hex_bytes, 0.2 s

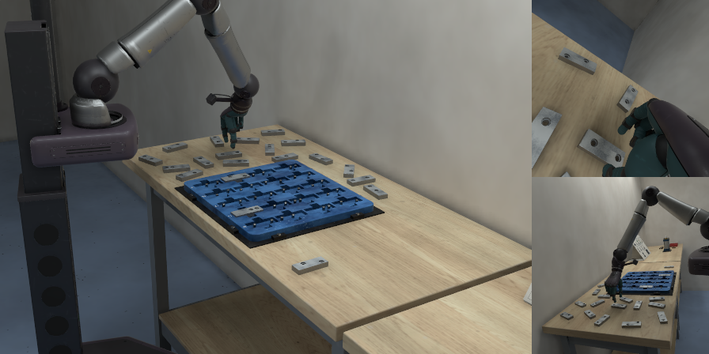R -114 760 2242, 0 100 0, -39 0 92, 28, tips 15 17 124, 15 77 125, 6 43 74, -10 40 66, -21 39 60. Base. Camera 810, 0 37 93, 100 0 0

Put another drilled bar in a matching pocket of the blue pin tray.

80580F8E2800800800C1A80181D8018007D2801800800800800800800800800800800800800
